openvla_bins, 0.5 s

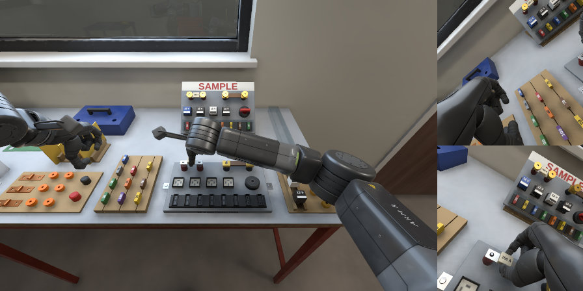R -89 46 607, -21 72 67, -1 -68 73, 8, tips 16 30 124, 16 61 125, 7 45 63, -10 43 57, -22 42 51. L -331 30 479, 0 73 68, -1 68 -73, 19, tips 17 -23 107, 17 -71 108, 6 -43 74, -10 -40 66, -21 -39 60. Base. Head 0 40. Camera 513, 0 -73 -68

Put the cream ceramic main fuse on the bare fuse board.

126 136 135 128 128 128 0 128 128 128 128 128 128 128 128 128 128 128 128 128 128 128 128 128 128 128 128 128 51 128 128 128 128 128 128 128 128 128 128 128 128 128 128 128 128 128 128 128 128
